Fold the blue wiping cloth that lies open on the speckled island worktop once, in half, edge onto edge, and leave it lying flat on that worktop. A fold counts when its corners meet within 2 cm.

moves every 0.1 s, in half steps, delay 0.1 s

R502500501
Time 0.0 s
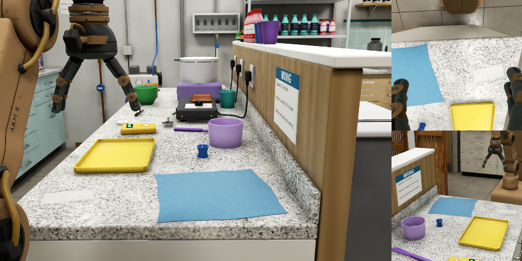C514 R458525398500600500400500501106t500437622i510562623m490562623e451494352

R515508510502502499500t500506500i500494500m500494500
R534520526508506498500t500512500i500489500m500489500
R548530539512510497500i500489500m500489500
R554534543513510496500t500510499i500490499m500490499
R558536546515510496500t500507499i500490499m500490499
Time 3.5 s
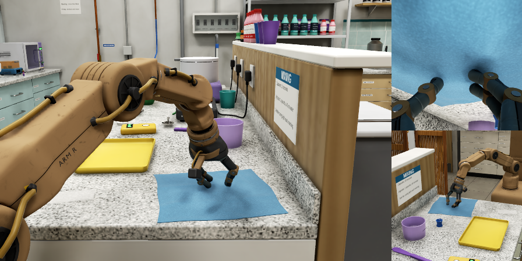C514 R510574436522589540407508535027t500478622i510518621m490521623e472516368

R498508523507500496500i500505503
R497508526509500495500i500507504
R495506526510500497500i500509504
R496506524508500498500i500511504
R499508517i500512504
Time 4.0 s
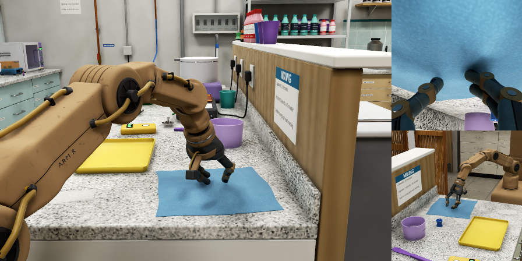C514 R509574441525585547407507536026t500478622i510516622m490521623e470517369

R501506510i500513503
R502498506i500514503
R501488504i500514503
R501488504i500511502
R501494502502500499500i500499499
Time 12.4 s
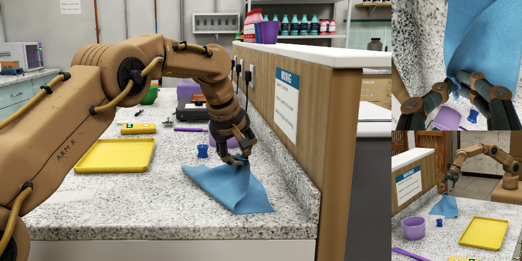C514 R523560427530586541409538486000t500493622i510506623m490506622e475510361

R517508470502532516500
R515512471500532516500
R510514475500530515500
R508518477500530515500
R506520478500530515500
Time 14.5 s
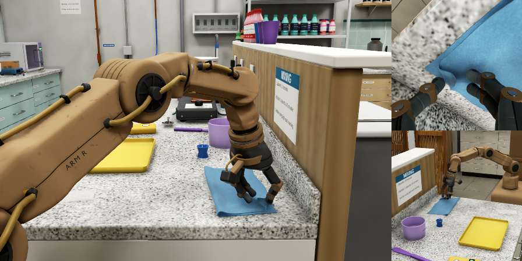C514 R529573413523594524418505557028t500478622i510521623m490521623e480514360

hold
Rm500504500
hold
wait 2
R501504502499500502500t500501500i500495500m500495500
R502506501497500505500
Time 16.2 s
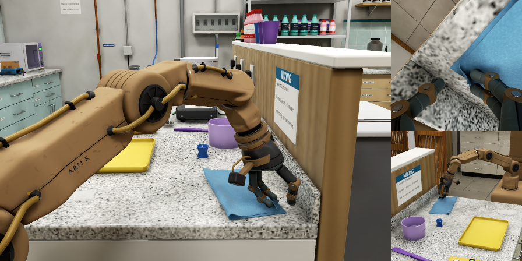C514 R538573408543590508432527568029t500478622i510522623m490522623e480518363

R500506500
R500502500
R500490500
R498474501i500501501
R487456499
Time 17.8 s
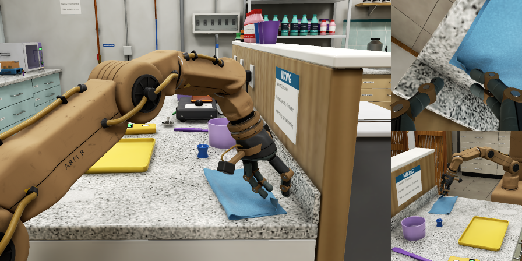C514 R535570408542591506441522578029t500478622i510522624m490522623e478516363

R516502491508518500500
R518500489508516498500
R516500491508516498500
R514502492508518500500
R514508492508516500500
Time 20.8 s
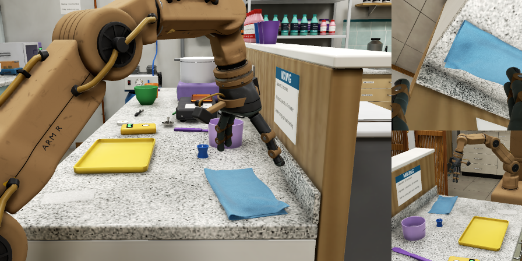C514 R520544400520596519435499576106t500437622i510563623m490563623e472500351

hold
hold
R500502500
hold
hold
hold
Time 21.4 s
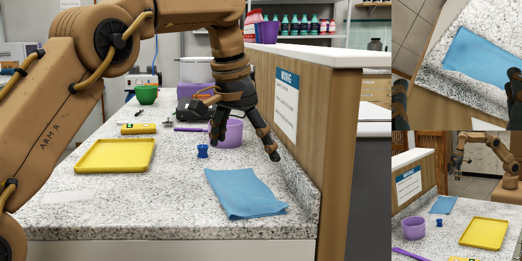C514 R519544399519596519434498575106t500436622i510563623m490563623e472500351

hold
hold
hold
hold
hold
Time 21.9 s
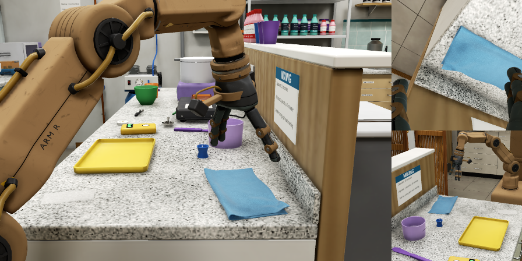C514 R519544399519596519434498575106t500436622i510563623m490563623e472500351

hold
hold
hold
hold
hold
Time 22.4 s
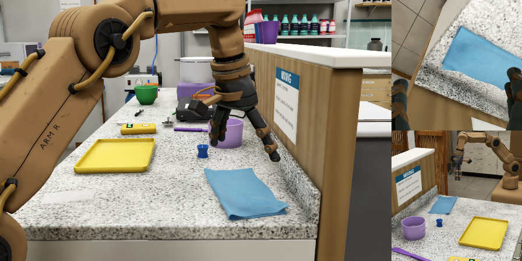C514 R519544399519596519434498575106t500436622i510563623m490563623e472500351

done
